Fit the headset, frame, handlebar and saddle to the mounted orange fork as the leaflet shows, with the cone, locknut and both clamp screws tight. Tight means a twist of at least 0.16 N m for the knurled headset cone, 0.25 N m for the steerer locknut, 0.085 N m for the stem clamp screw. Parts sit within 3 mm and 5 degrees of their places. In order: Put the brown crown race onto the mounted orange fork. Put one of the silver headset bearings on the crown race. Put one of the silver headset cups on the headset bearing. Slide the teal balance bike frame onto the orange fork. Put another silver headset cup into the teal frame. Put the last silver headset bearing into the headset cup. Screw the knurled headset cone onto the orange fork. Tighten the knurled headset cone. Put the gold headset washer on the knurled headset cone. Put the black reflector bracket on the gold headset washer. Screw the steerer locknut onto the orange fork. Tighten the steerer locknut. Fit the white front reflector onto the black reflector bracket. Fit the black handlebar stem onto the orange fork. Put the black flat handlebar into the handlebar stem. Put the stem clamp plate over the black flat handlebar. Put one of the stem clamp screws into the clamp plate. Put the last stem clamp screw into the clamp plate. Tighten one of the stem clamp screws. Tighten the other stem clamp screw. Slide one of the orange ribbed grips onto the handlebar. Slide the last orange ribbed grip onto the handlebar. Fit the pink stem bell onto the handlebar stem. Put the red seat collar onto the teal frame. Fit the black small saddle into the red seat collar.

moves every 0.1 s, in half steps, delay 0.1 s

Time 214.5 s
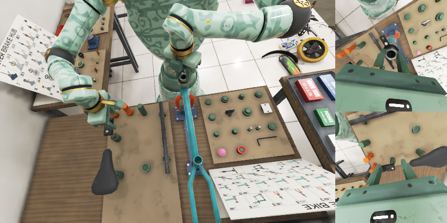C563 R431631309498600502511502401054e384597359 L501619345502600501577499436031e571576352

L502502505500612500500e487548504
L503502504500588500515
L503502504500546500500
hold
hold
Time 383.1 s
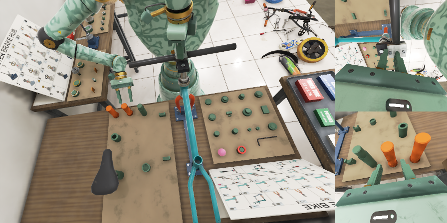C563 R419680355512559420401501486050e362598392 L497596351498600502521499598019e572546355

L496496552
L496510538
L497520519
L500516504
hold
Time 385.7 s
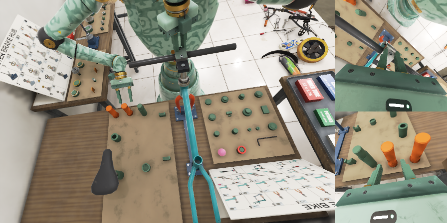C563 R419680355512559420401501486050e362598392 L497598361500600503584499554019e569556353

R501512485 L502472496501496503533
R503524468 L505448491500492504500
R505528460 L508454477501484512500
R506524463 L510478463501474521500
R507522465 L518492448501462528500e558546510
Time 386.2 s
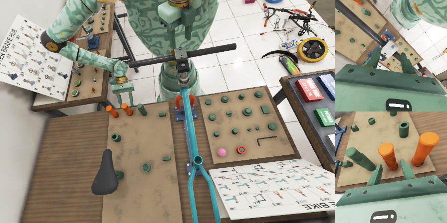C563 R420685349512559420401501486050e364600390 L498590358493600503579504561052e572551354

R503518472502502501460 L521498443502458530500
R501512485500502500460 L519500447504462527500
R500504496500500500464 L514502455504468522500
L510500458505470521500
L510500458507472522500
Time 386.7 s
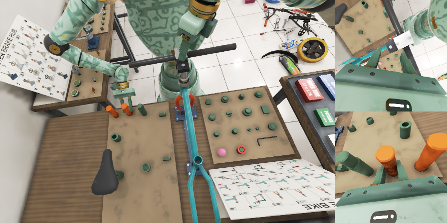C563 R421687344511559420401501487029e366602387 L502589344469595500552517584052e585563357

L512498455509470525500
L513498453511468526500
L513498457510470523500
L513500462510474521500
L514500455512472524500
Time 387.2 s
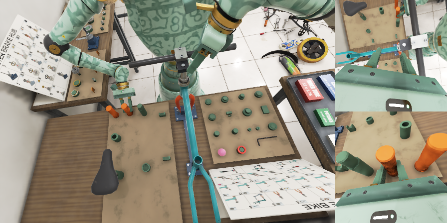C563 R421687344511559420401501487029e366602387 L505588332450587497524517596052e593571361

L519500447517468532500e517544515
L520498445519468533500e516544517
L518498448519470528500e511536514
L513498462514478521500e508524511
L508500475509486514500
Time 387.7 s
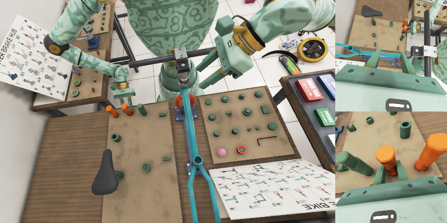C563 R421687344511559420401501487029e366602387 L510588318431572494495503600052e597581365

L505500487505492507500
L500498496
hold
hold
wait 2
R501486498
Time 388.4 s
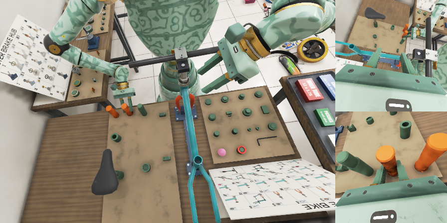C563 R421687344511559420401501487029e366602387 L511588315428569493490500599052e597583366

R501468498
R502448501
R502442501
R499460502
hold
